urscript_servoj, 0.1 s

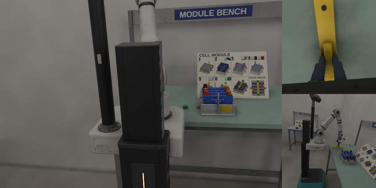R joints -11 29 134 0 17 13, 427 71 47, 0 0 -100, -3 -100 0, 15. Torso joints 573. Base. Camera -898 -154 532, 93 20 -31, 19 -98 -6
servoj([-0.1916, 0.5145, 2.3319, -0.0057, 0.2920, 0.2315])
rq_move(220)
set_torso([0.573])
set_base([0.000, 0.000, 0.0000])

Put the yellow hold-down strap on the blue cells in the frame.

servoj([-0.0876, 0.4378, 2.3407, -0.0038, 0.3607, 0.1267])
rq_move(255)
set_base([0.000, 0.000, -0.0002])
